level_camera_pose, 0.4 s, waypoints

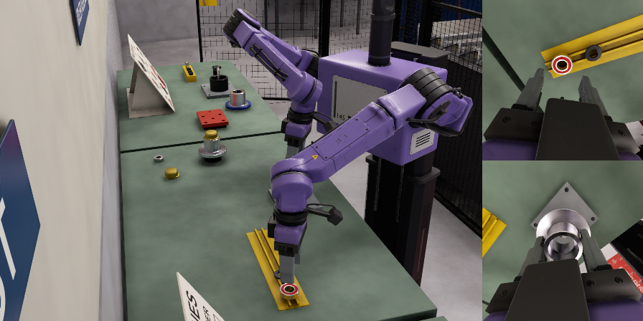R 125 629 1275, -11 99 6, 38 -1 93, 55. L 80 684 871, 0 100 0, 30 0 95, 58. Base. Camera 766, -2 44 90, 100 4 0
R531657569489599506538499593055 L520671468500600500530500595058 B500500500

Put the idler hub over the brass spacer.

R531659569489599506538499593045
